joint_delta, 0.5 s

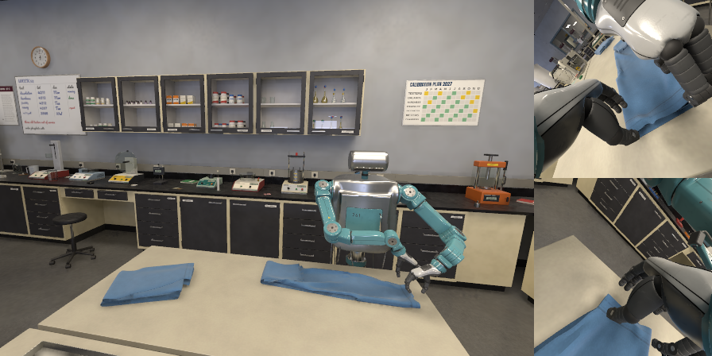R joints 59 -6 -82 84 -124 63 172, 326 184 75, 0 -6 -100, -3 100 -6, 49, tips 15 15 124, 21 79 126, 4 79 125. L joints 34 45 -37 97 -93 69 123, 439 193 75, 2 -10 -99, -13 99 -10, 49, tips 15 -15 124, 21 -79 126, 4 -79 126. Torso joints 339. Base. Camera 1599 -292 778, -97 -19 -18, -19 98 1

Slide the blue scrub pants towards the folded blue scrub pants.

R449499519466442486498501t500500500i500500500m500500500 L527452470412501523419501t500500500i500500500m500500500 B500500500
